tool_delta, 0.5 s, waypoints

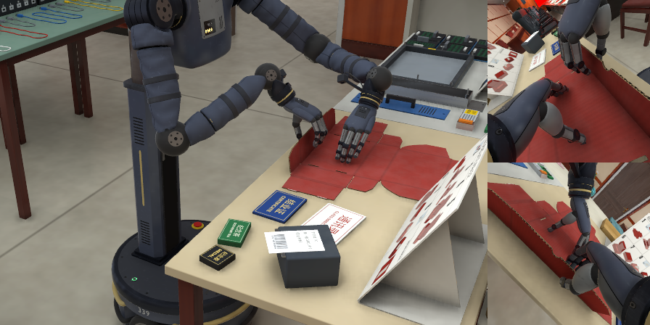R 199 778 1644, 10 99 -5, 97 -11 -21, 24, tips 15 27 125, 21 66 126, 4 66 125, -12 67 122, -27 69 109. L 308 809 1649, -14 99 2, 46 5 88, 96, tips 17 11 122, 21 -104 125, 4 -107 125, -13 -107 122, -28 -104 102. Base. Camera 1624, 1 46 89, 100 -1 0

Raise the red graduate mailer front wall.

R499502502500500500488t500506500i500494500m500495500r500494500l500495500 L501503520495503499479t498484502i500512500m500513500r500513499l500508505 B500500500
